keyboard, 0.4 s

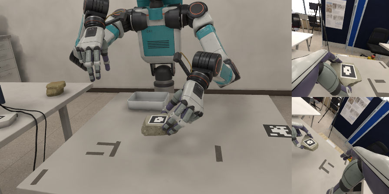R -148 160 689, 6 100 0, -15 1 -99, 93, tips 15 -10 122, 23 103 119, 6 105 123, -9 32 79, -18 33 71. L 34 281 563, -71 70 -7, -9 0 100, 70, tips 15 -4 123, 23 -86 123, 6 -91 123, -8 -28 65, -16 -31 56. Camera 1066, -3 34 94, 100 7 0

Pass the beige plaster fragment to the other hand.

R> d42 f22 s31 q5 l3 L> a13 r14 w40 e2 j1 x15
